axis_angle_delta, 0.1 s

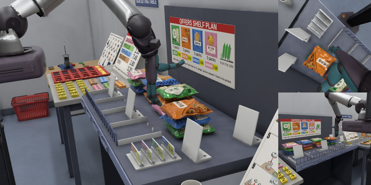R 567 -219 190, 82 0 -58, -58 0 -82, 96, tips 15 -36 106, 21 130 107, 4 131 108, -12 131 104, -31 125 83. Base. Camera 124 -1280 527, 27 92 -30, 95 -31 -8

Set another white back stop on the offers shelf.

position: -0.1 0.1 -1.6; rotation: 0.26 -0.22 0.94 0.2; thumb: 0.0 0.0 0.0; index: 0.0 0.0 0.0; middle: 0.0 0.0 0.0; ring: 0.0 -0.1 0.1; little: 0.0 0.0 0.0
base: 0.0 0.0 0.0
